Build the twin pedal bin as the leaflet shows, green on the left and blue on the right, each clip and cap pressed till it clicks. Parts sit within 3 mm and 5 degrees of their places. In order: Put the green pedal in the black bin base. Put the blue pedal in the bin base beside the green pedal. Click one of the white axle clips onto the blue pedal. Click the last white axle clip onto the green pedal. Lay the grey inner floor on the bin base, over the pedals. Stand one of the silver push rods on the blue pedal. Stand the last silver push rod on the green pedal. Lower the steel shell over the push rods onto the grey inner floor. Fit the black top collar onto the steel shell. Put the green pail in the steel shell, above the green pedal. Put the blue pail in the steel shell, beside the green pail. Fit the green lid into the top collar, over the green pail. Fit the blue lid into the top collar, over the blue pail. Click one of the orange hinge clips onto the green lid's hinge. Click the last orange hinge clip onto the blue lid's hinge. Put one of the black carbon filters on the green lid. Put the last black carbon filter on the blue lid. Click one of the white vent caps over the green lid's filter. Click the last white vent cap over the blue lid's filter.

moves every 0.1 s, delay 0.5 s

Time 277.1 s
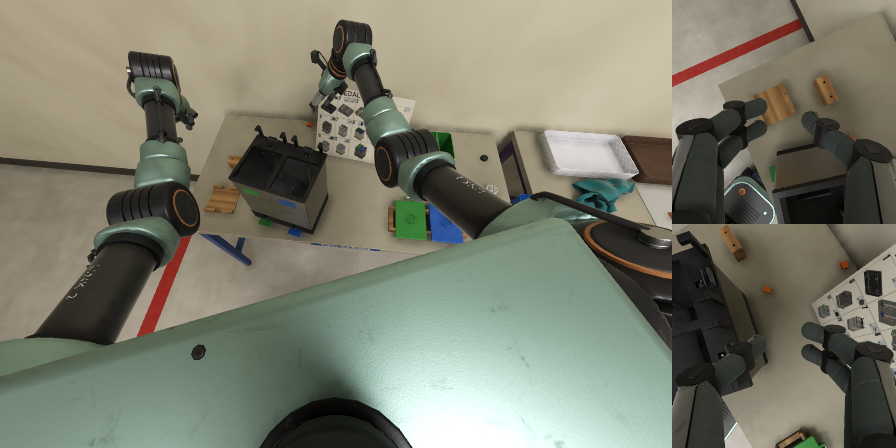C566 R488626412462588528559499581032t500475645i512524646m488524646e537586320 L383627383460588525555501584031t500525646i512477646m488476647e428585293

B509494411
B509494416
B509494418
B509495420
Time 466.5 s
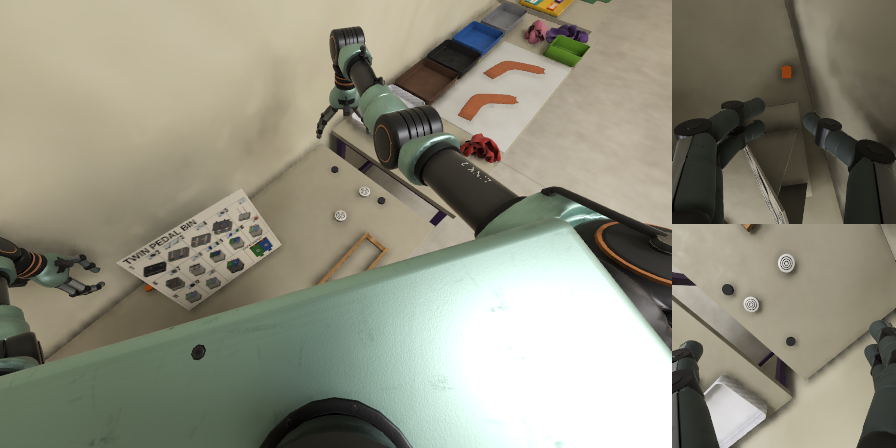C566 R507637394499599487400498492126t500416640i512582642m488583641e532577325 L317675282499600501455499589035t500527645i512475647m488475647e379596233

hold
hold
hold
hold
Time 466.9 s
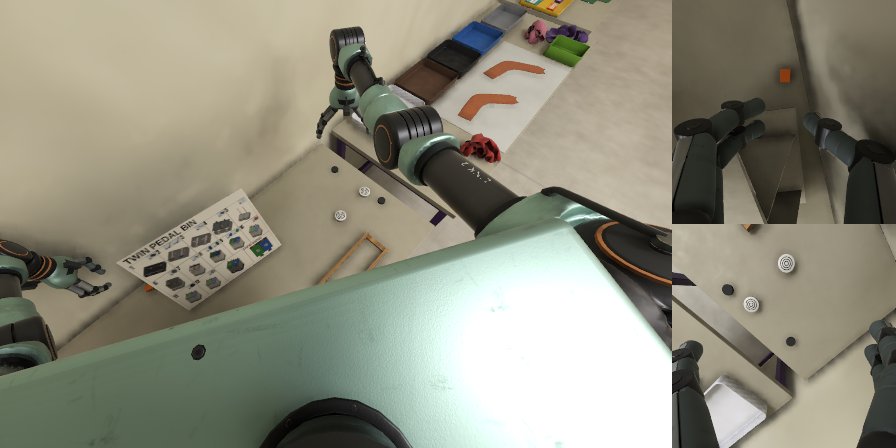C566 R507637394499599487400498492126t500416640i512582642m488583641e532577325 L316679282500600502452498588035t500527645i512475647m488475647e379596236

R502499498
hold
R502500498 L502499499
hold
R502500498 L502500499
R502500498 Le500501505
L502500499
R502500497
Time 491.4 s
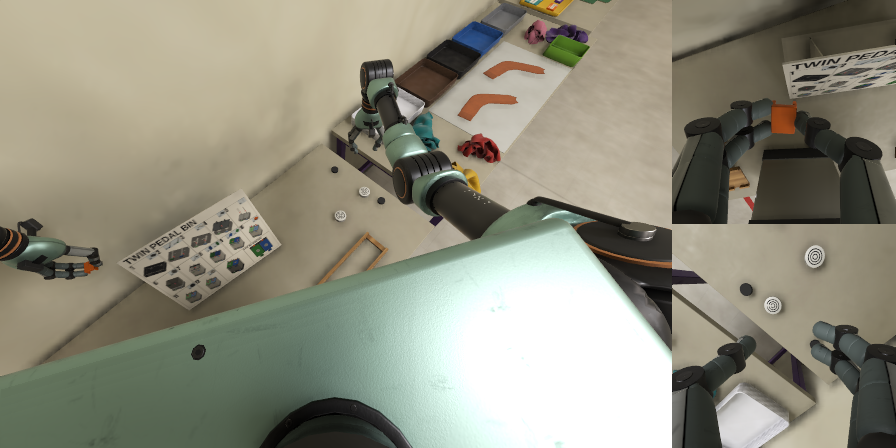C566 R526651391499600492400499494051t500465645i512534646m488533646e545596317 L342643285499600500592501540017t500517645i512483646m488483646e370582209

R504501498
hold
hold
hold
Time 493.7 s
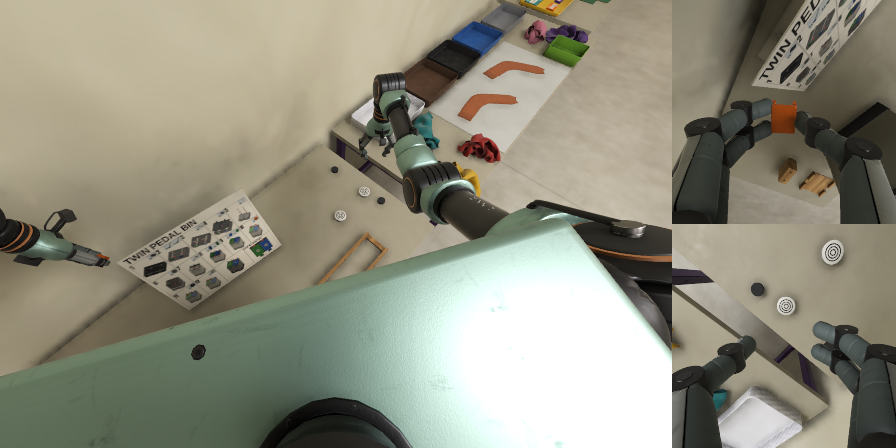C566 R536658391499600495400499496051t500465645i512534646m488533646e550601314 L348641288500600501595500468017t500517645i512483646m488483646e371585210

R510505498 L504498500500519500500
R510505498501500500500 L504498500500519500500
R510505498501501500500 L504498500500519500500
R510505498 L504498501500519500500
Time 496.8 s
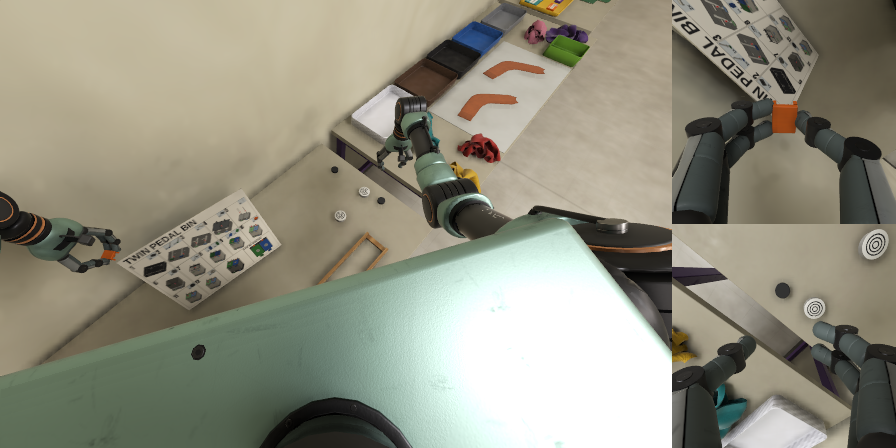C566 R553670388499600499400499498051t500465645i512534646m488533646e562607308 L354640290501600501488501401017t500518646i512483646m488484646e373590213

B503450559
L504497499500500501500 B504444567
B505438574
B506435578
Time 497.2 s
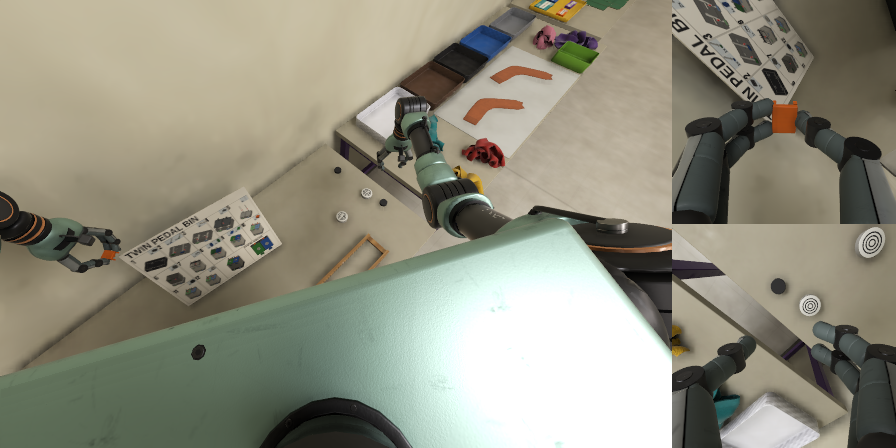C566 R554670388500600500400500498051t500465645i512534646m488533646e564607308 L355641291501600501488501401017t500518646i512483646m488484646e374590215

B506433580
B506434580
B506433580
B506438574
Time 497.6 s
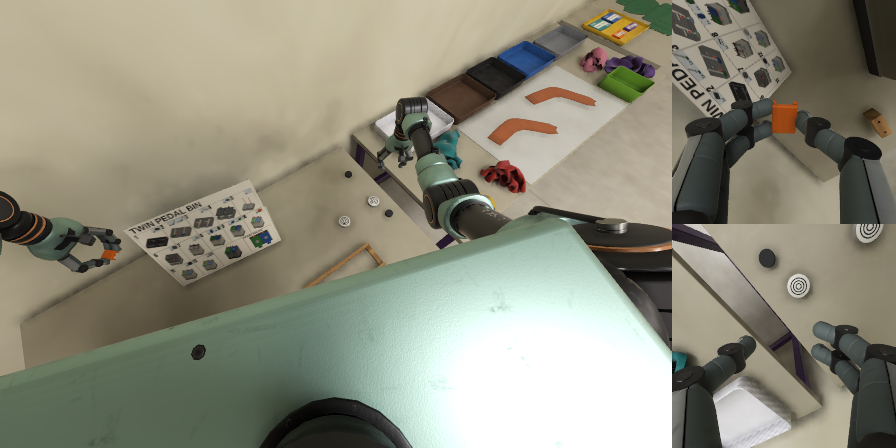C566 R553670388499600500400499498051t500465645i512534646m488533646e562607306 L354640291500600501488501401017t500517646i512483646m488484646e370590217

B505443568
B504449561
B503457552
B502467540
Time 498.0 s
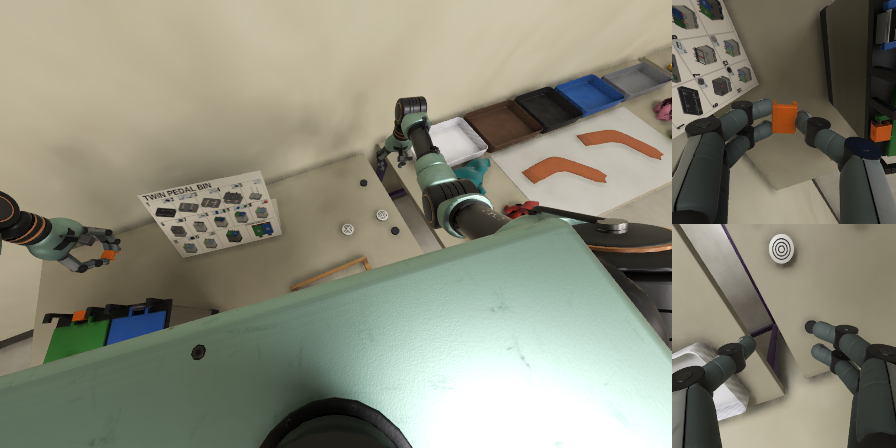C566 R552670388499600500400499498051t500465645i512534646m488533646e561607306 L354640291500600501488501401017t500517646i512483646m488484646e370590217

B501476529
B500487516
hold
hold
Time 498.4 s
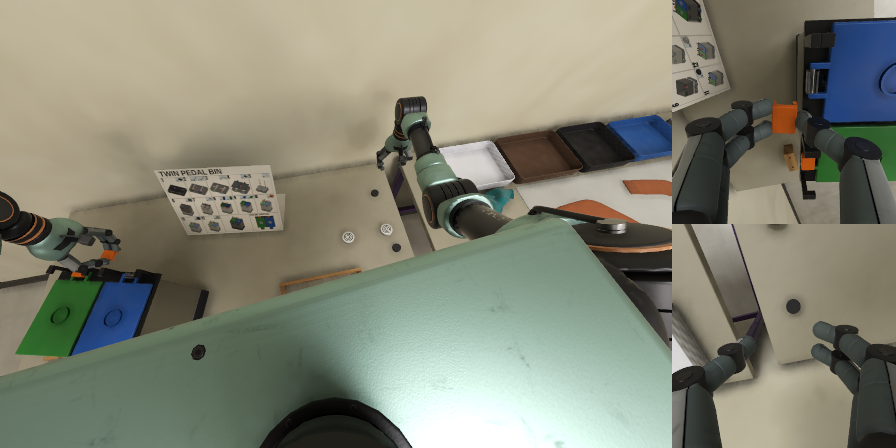C566 R552670388499600500400499498051t500465645i512534646m488533646e560607306 L353640290500600501488501401017t500517646i512483646m488484646e370590215

hold
hold
hold
hold
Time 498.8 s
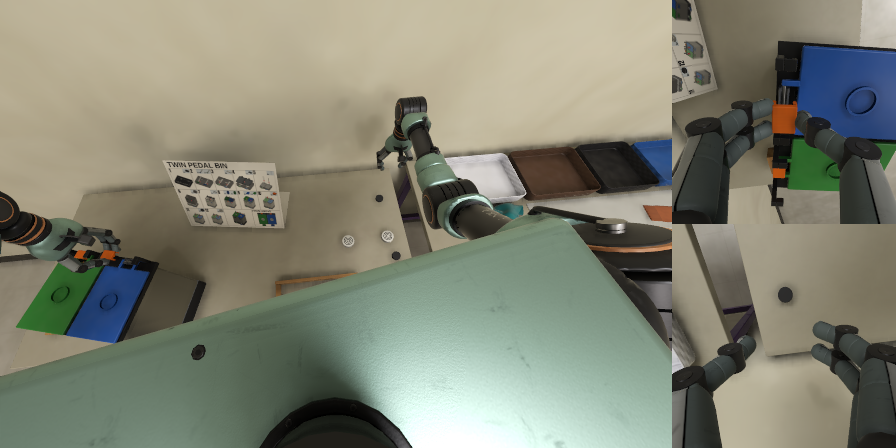C566 R552670388499600500400499498051t500465645i512534646m488533646e561607307 L353640290500600501488501401017t500517646i512483646m488484646e371589213

hold
L501499499
hold
hold
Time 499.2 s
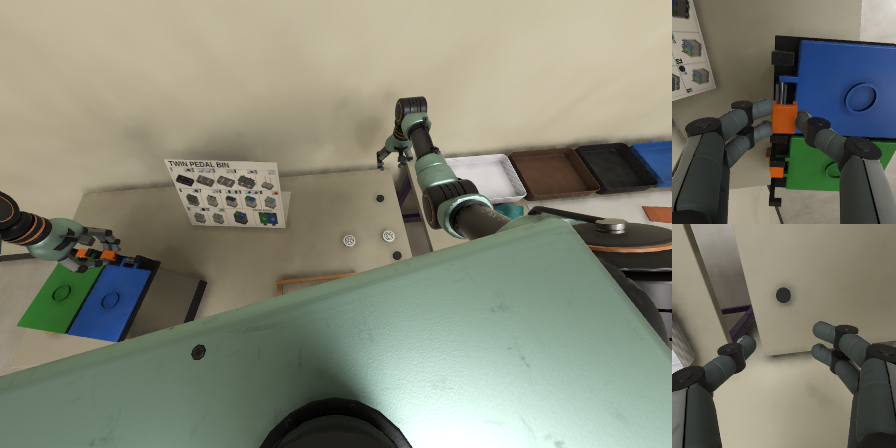C566 R553670388499600500400499498051t500465645i512534646m488533646e563607308 L354640290500600501488501401017t500517646i512483646m488484646e374589213

L501501499
L501503499
L501507499500501500500
L501510499
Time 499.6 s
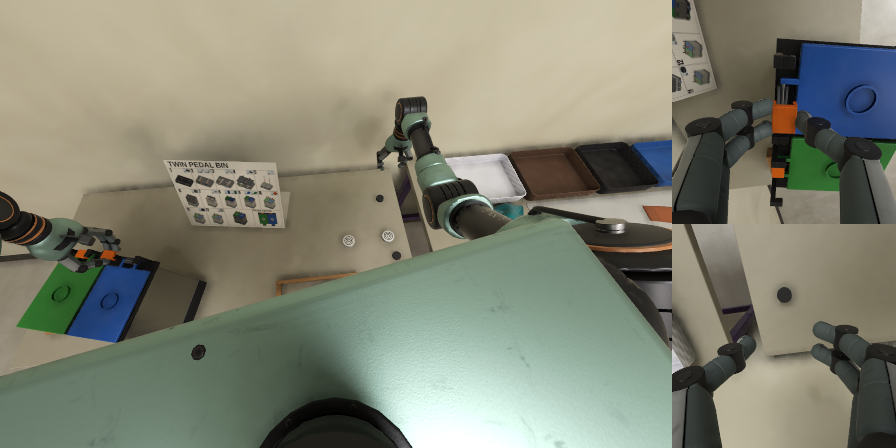C566 R552670388499600500400499498051t500465645i512534646m488533646e562607308 L354640290500600501488501401017t500517646i512483646m488484646e373590213

L501512499
L501513499500501500500
L501513499
L501512499
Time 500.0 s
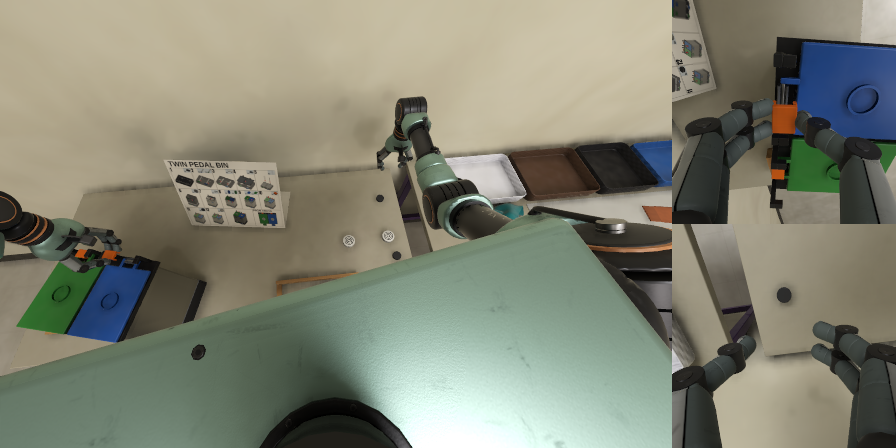C566 R552670388499600500400499498051t500465645i512534646m488533646e562607308 L353642291500600501487501401017t500517646i512483646m488484646e374591214

L501510500500501501500
L501508500
L501505500
L501503499
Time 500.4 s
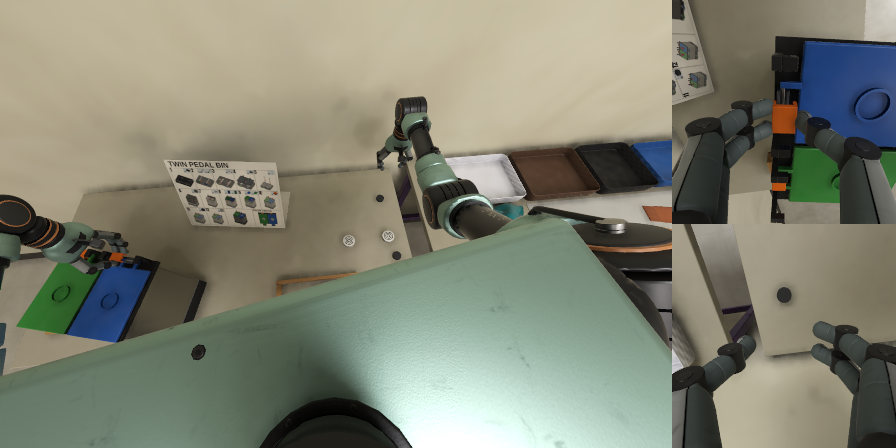C566 R553670388499600500400499498051t500465645i512534646m488533646e562607308 L354647291501600501486501401017t500517646i512483646m488484646e376594214

hold
L501500498
hold
hold
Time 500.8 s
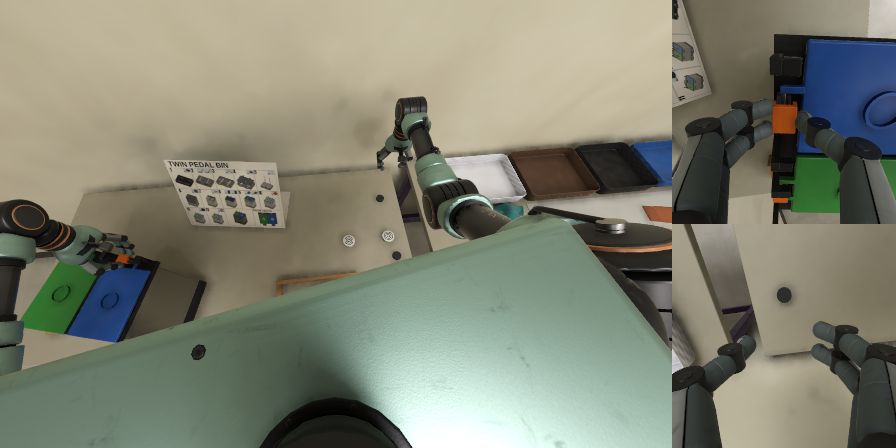C566 R552670388499600500400499498051t500465645i512534646m488533646e562607308 L353651291500600500485500401017t500517646i512483646m488484646e378597215

hold
hold
L501499499
L501500499
L502501499
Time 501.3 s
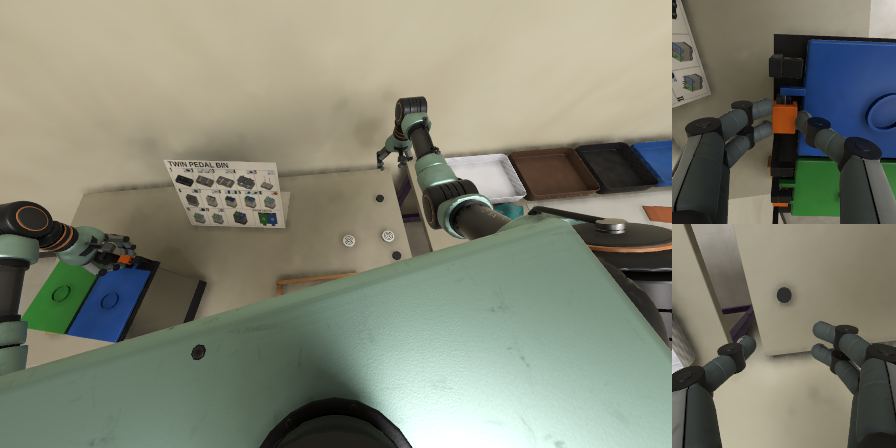C566 R552670388499600500400499498051t500465645i512534646m488533646e562607308 L354652291500600500485500401017t500517646i512483646m488484646e378597215

hold
L502501499
L501501499
L501501499
L501500499
L501500499
L501501499
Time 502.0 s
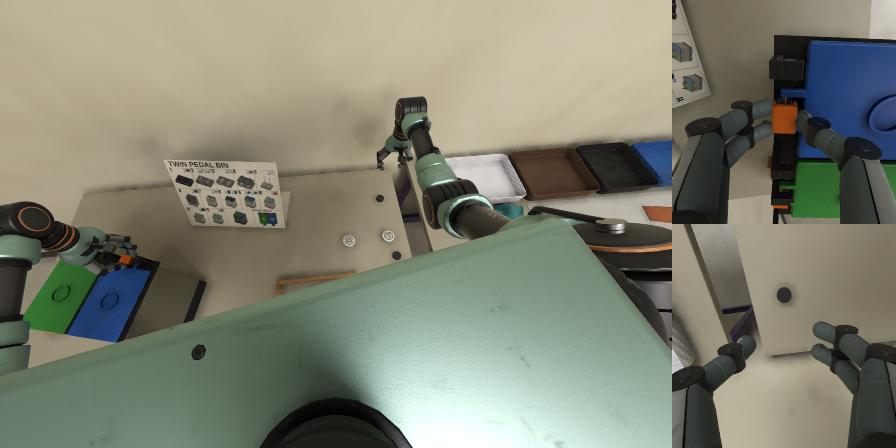C566 R552670388499600500400499498051t500465645i512534646m488533646e562607308 L354653291500600500485500401017t500517646i512483646m488484646e379598215

L501501499
L501501499t500483493m500512496
hold
L501500499
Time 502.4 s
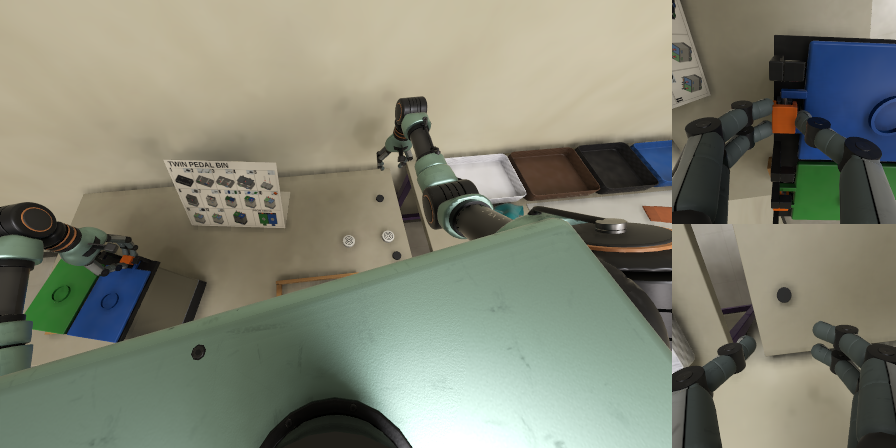C566 R552670388499600500400499498051t500465645i512534646m488533646e562607308 L354654291500600500485500401017t500517646i512483646m488484646e379598216

hold
hold
hold
hold
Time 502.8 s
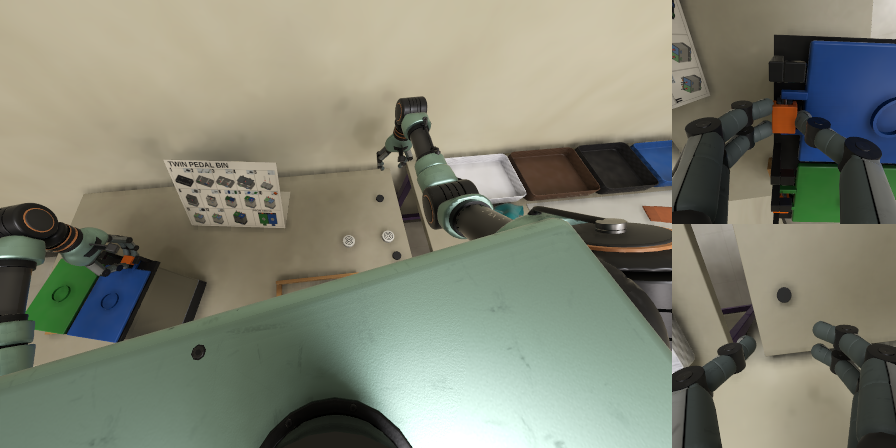C566 R552670388499600500400499498051t500465645i512534646m488533646e562607308 L354655291500600500485500401017t500517646i512483646m488483646e379599216

hold
Lt500491497i500507498m500506498
Lt500501500i500501500m500501500
Lt500502500i500499500m500499500
Lt500503500i500497500m500497500
Lt500503500i500496500m500496500
Lt500506500i500495500m500495500
Lt500506500i500497500
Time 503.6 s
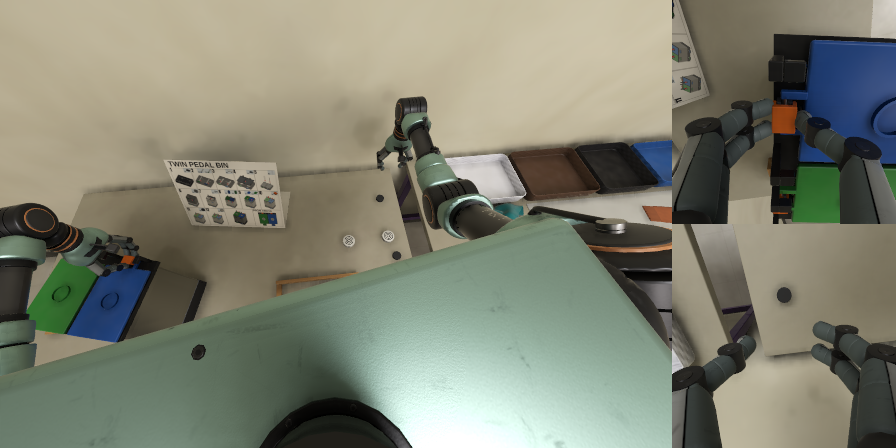C566 R552670388499600500400499498051t500465645i512534646m488533646e562607308 L354655291500600500485500401017t500517646i512483646m488483646e379599216

Lt500506500i500498500
hold
hold
hold
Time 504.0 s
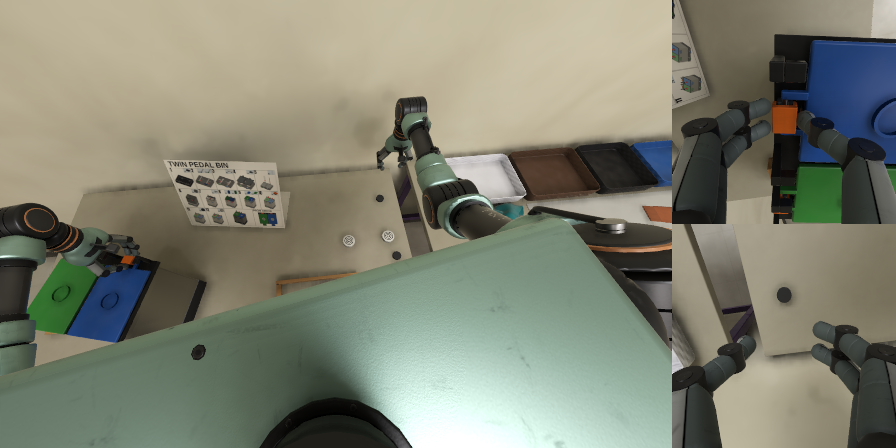C566 R552670388499600500400499498051t500465645i512534646m488533646e562607308 L354655291500600500485500401024t500521646i512479647m488480647e379599216

hold
Lt500501500
Lt500499500
L500497499
L500495498
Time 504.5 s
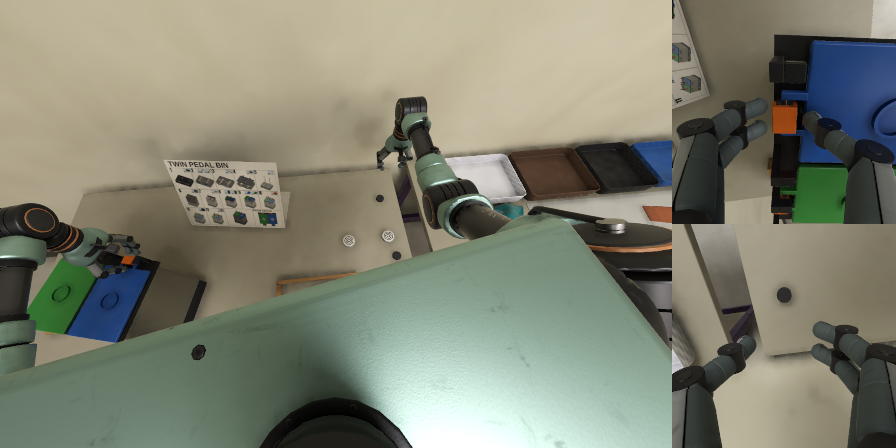C566 R552670388499600500400499498051t500465645i512534646m488533646e562607308 L354655291500600500485500401033t500527645i512477647m488477647e379599216

L500493499t500499500
L501492499t500499500
L501491499
L500492499
L500494499
L501496499
hold
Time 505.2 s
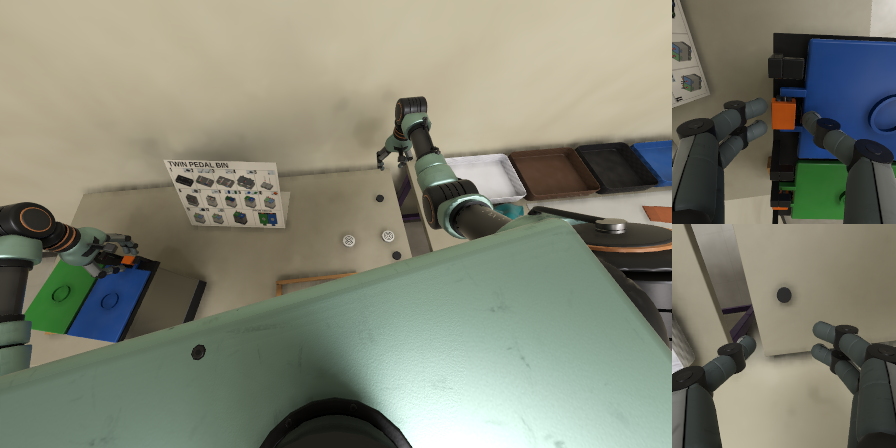C566 R552670388499600500400499498051t500465645i512534646m488533646e562607308 L353653291500600500485500401031t500525645i512477647m488477647e379598216

L501499498
hold
Lt500495500i500505500m500505500
hold
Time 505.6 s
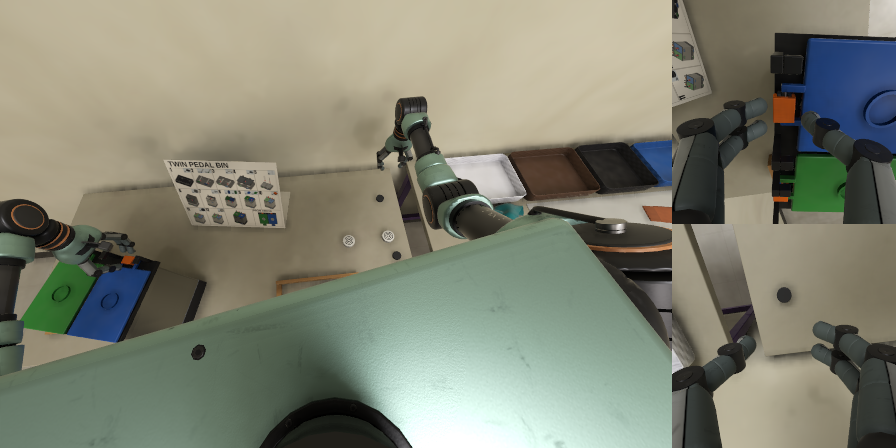C566 R552670388499600500400499498051t500465645i512534646m488533646e562607308 L353651291500600500485500401031t500525645i512477647m488477647e378597215

Lt500495500i500505500m500505500
Lt500495500i500505500m500505500
Lt500496500i500505500m500505500
Lt500495500i500505500m500505500
Lt500496500i500505500m500505500
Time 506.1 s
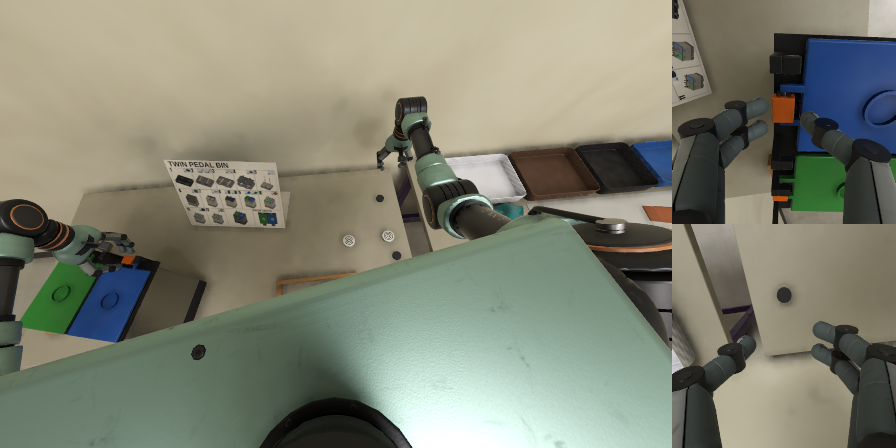C566 R552670388499600500400499498051t500465645i512534646m488533646e562607308 L353651291500600500485500401026t500522645i512479647m488479647e378597215

Lt500496500i500505500m500505500
Lt500495500i500505500m500505500
Li500505500m500505500
Lt500495500i500506500m500505500
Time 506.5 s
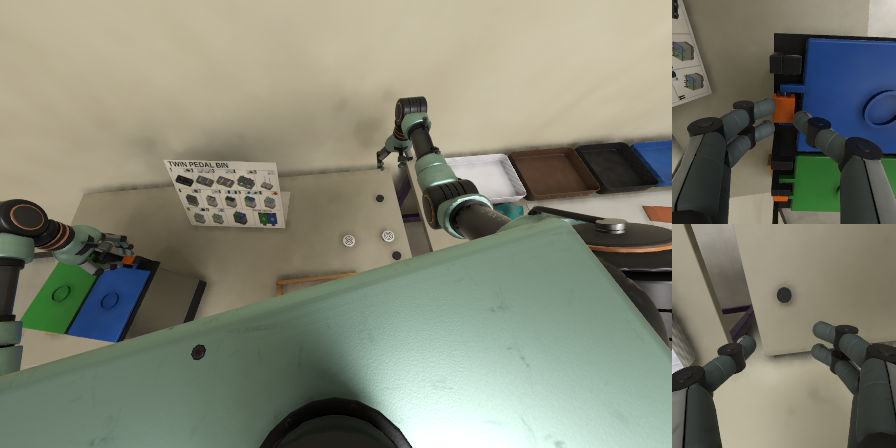C566 R552670388499600500400499498051t500465645i512534646m488533646e562607308 L353651291500600500485500401015t500517645i512485647m488485647e378597215

Lt500495500m500505500
Lt500499500i500501500m500501500
Lt500497498i500504498m500504498
Lt500493497i500507497m500507497
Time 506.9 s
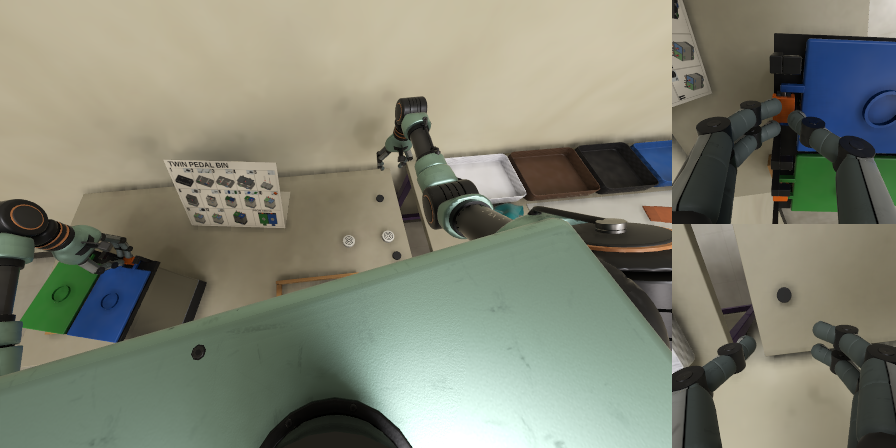C566 R552670388499600500400499498051t500465645i512534646m488533646e562607308 L353651291500600500485500401002t500511645i512491647m488491647e378597215

Lt500490495i500509496m500509496
Lt500491496
hold
hold
L501499499
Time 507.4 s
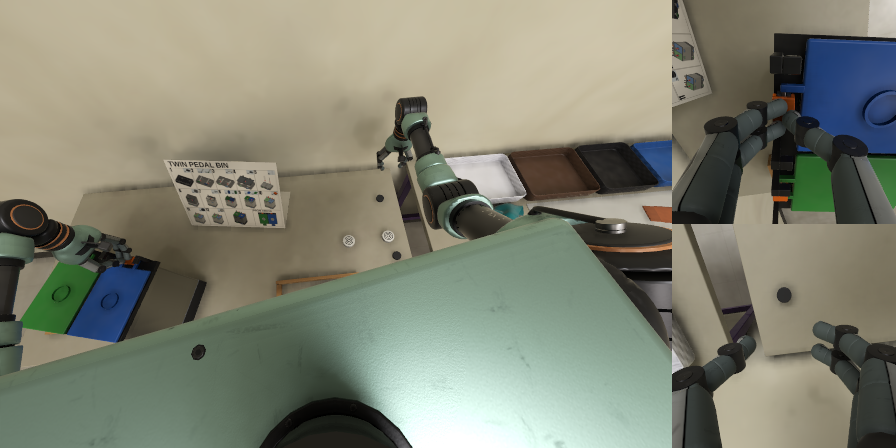C566 R552670388499600500400499498051t500465645i512534646m488533646e562607308 L353651291500600500485500401000t500507645i512495647m488495646e378597215

L502500499
hold
L502500499
L502500499
L501501499
hold
L501500499
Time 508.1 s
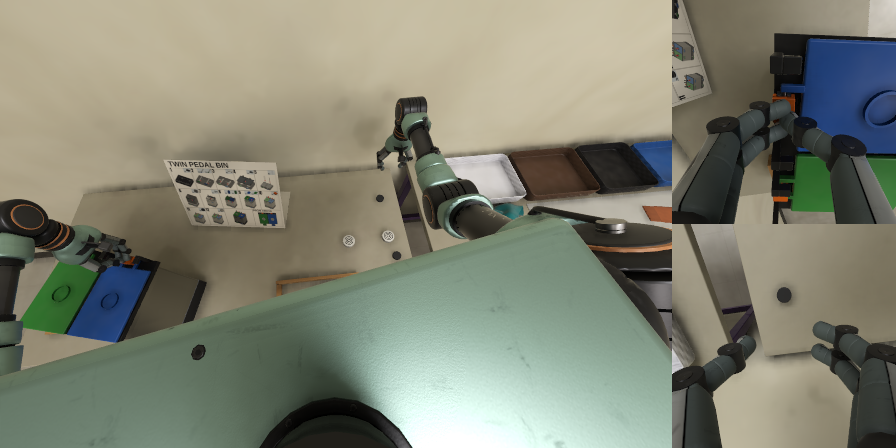C566 R552670388499600500400499498051t500465645i512534646m488533646e562607308 L354651291500600500485500401000t500504644i512498646m488498645e378597215

L501500499
hold
L501501499
hold
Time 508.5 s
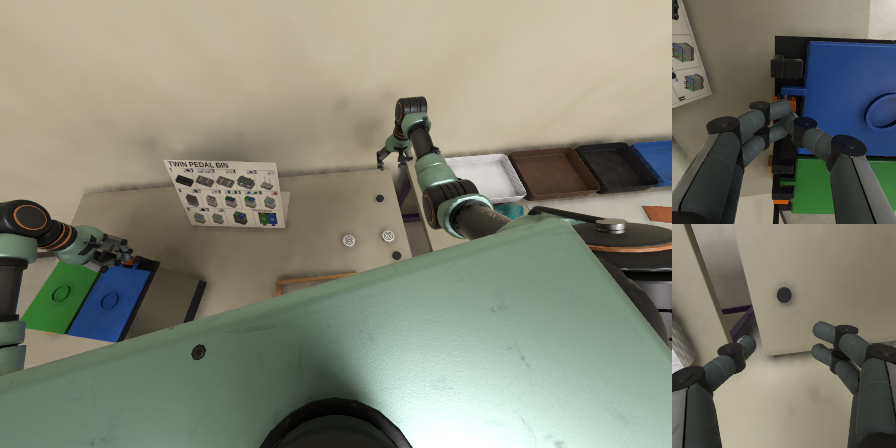C566 R552670388499600500400499498051t500465645i512534646m488533646e562607308 L354651291500600500485500401000t500504644i512498646m488498645e378597215

L501502498
hold
L500503499
hold
L501503499
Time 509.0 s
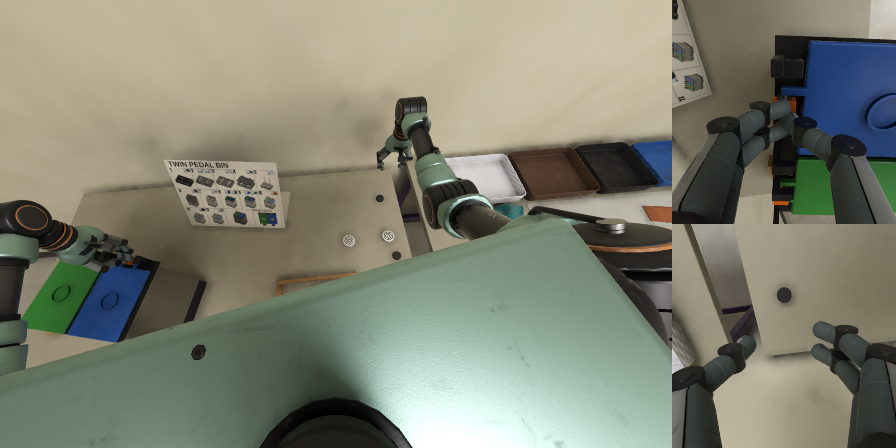C566 R552670388499600500400499498051t500465645i512534646m488533646e562607308 L354652291500600500485500401000t500504644i512498645m488498645e378598216

L501504499
L501505499
L501506498
L501506498500500499500
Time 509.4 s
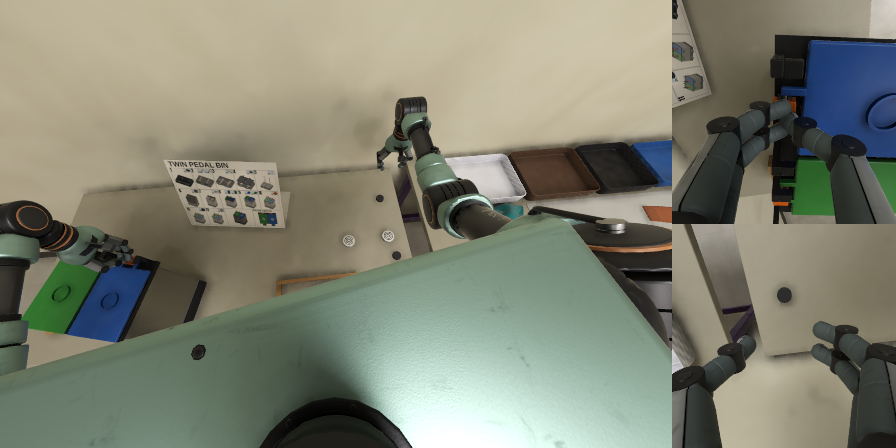C566 R552670388499600500400499498051t500465645i512534646m488533646e562607308 L353652291500600500485500401000t500504644i512498645m488498645e378598216

L500500500500500500500
hold
hold
hold
hold
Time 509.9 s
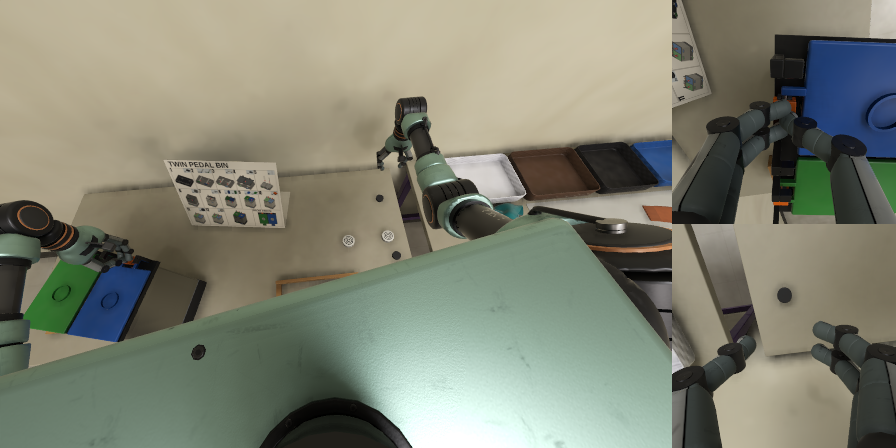C566 R552670388499600500400499498051t500465645i512534646m488533646e561607308 L353652292500600501485501401000t500504644i512498645m488498645e378598216

hold
R501501499 L500493499
R501502499 L500485501t500500499i500498500m500498500
R500503498 L501474507t500516502i500482502m500482502
R501504498 L503469513500501500500t500526502i500477501m500476501
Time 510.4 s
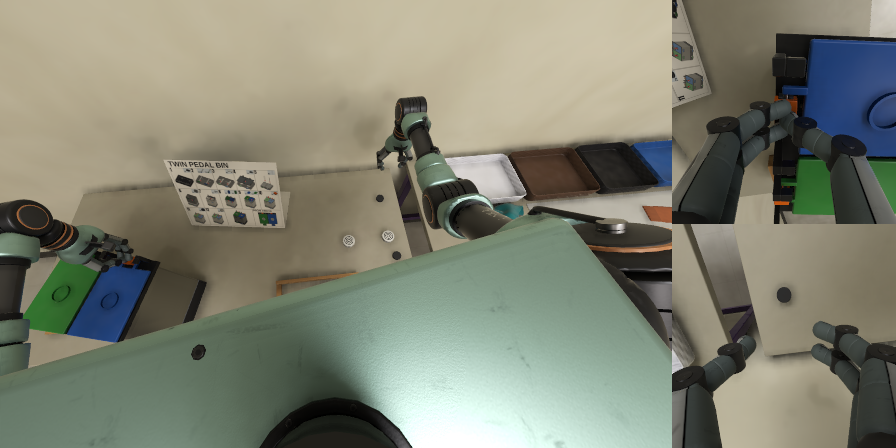C566 R552670388499600500400499498051t500465645i512534646m488533646e562607308 L353652292500600500485500401000t500504644i512498645m488498645e378598216

R501506498 L503474525500503500500t500524502i500473501m500473501
R501506498 L502485536500504500500t500517500i500481500
R501506499 L505495542500505499500
R501507499 L509500542500505500500
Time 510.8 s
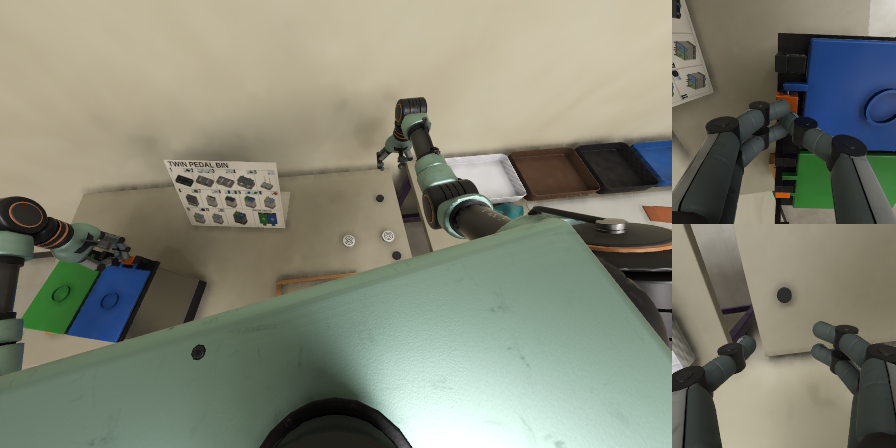C566 R553671388499600500400499498051t500465645i512534646m488533646e562607308 L353648292500600501485500401000t500506644i512496646m488496646e378597216

R501506499 L516502538500504500500
R501506498 L523501535500503501500
R501505497 L530501532500503501500
R500505497 L532501530
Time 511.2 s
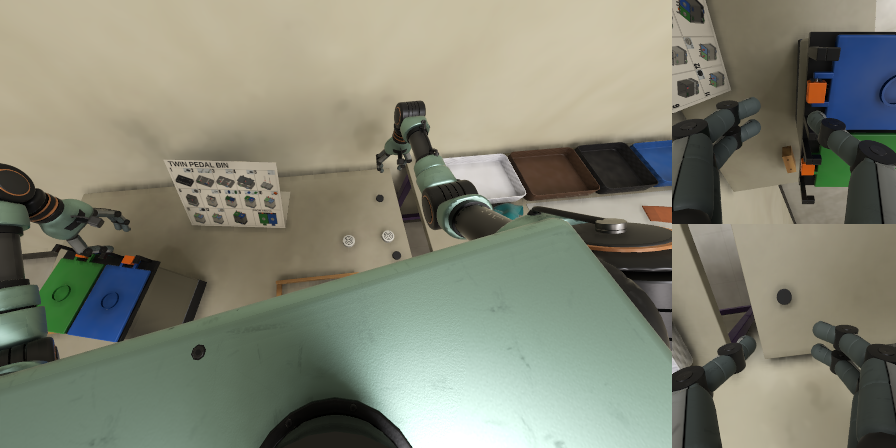C566 R552673388499600500400499498051t500465645i512534646m488533646e562608308 L354640304500600501481501402046t500532646i512469647m488469647e380600229

R500506497 L533502528500502500500
R500507498 L532502527500502500500
R500506499 L532502527501502500500
R500506499 L532502528501502500500
